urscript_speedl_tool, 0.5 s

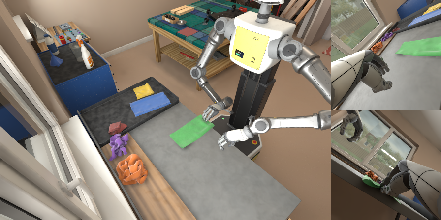R 218 1044 902, -69 51 -52, -40 -86 -30, 0, tips 17 40 135, 25 53 135, 6 53 137, -11 51 131. L 278 938 613, -18 98 0, 98 18 3, 30, tips 15 -28 134, 25 -74 135, 7 -74 135, -11 -74 131. Base. Camera 1061, -5 72 70, 100 7 0

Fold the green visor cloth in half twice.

speedl(in_tool([-0.002, 0.087, -0.026, 0.41, -0.01, 0.01]), a=5) # right
rq_move(255) # right
set_thumb([0.000, 0.000, 0.000]) # right
set_index([0.000, 0.000, 0.000]) # right
set_middle([0.000, 0.000, 0.000]) # right
set_ring([0.000, 0.000, 0.000]) # right
speedl(in_tool([0.000, 0.000, 0.000, 0.00, 0.00, 0.00]), a=5) # left
rq_move(179) # left
set_thumb([0.000, 0.000, 0.000]) # left
set_index([0.000, 0.000, 0.000]) # left
set_middle([0.000, 0.000, 0.000]) # left
set_ring([0.000, 0.000, 0.000]) # left
set_base([0.000, 0.000, 0.000])
